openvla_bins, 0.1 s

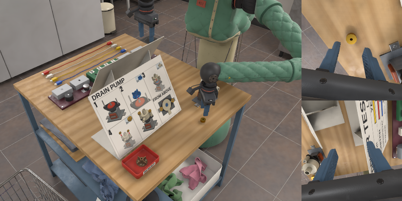R -20 -299 1287, 0 75 66, -71 -46 53, 55. L 249 43 1278, 1 76 66, -8 -65 75, 42. Base. Camera 948, 0 -76 -65

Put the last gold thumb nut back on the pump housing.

128 128 128 128 128 128 127 128 130 131 128 128 128 98 128 128 128
